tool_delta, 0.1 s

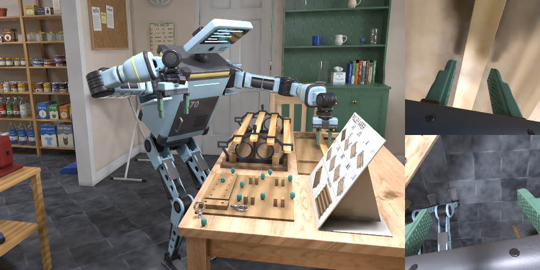R -116 243 1396, 0 100 0, -75 0 -66, 110. L 580 454 1699, 0 100 0, 98 0 -22, 41. Base. Camera 1250, 0 23 97, 100 2 0

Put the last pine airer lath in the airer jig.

R500500500 L499501518 B500500500
